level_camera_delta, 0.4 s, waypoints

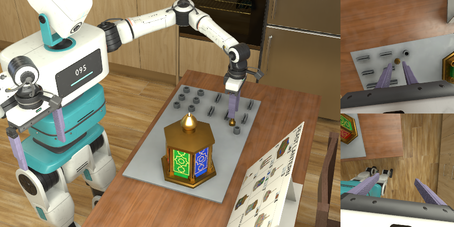R -360 830 917, 0 100 0, -57 0 -82, 128. L 235 1044 1374, 0 100 0, -39 0 -92, 37. Base. Camera 1997, -1 61 79, 100 1 0

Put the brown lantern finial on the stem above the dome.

R500500500 L500510500500500500500 B500500500
